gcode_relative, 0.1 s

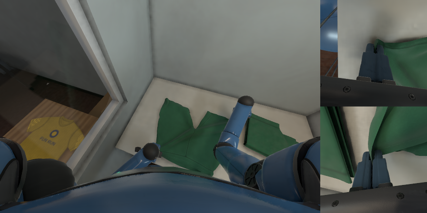R 471 -559 65, -1 -35 -93, 32 89 -34, 6. L 253 28 26, 16 -6 -98, 93 -33 17, 3. Base. Head 0 57. Camera 100 0 811, 54 0 -84, 0 -100 0

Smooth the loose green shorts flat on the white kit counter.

T1 G91 G1 X3.6 Y2.8 Z-5.6 A0.0 B0.0 C0.0 S6.5
T2 G91 G1 X0.0 Y0.0 Z0.0 A0.0 B0.0 C0.0 S1.9
